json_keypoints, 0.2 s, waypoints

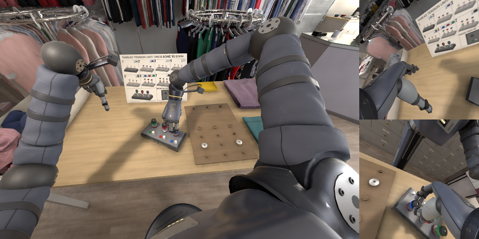R 445 -191 93, 0 0 -100, -74 67 0, 18, tips 14 31 124, 24 63 125, 6 64 125, -10 43 56, -22 42 51. L 609 47 237, 0 0 -100, -100 0 0, 96, tips 15 12 123, 21 -106 124, 4 -106 125, -13 -107 122, -28 -104 102. Base. Camera 120 -38 545, 59 -32 -74, -47 -88 0
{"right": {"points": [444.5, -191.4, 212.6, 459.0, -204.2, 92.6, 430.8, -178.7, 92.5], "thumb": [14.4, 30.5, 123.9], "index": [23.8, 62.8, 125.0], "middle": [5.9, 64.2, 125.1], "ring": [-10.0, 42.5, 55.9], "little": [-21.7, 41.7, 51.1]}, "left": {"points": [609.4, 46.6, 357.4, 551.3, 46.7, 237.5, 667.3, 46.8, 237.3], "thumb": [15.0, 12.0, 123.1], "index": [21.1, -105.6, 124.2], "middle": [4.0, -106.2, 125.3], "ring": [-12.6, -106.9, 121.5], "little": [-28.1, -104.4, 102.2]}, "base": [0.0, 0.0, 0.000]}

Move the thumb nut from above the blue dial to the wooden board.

{"right": {"points": [444.7, -189.5, 213.4, 453.6, -197.0, 93.4, 436.7, -181.6, 93.4], "thumb": [13.6, 38.7, 122.1], "index": [23.6, 61.5, 124.6], "middle": [5.8, 59.9, 123.8], "ring": [-10.5, 42.1, 56.4], "little": [-21.1, 41.0, 51.4]}, "left": {"points": [609.3, 47.0, 357.4, 551.1, 46.9, 237.5, 667.1, 47.0, 237.4]}}
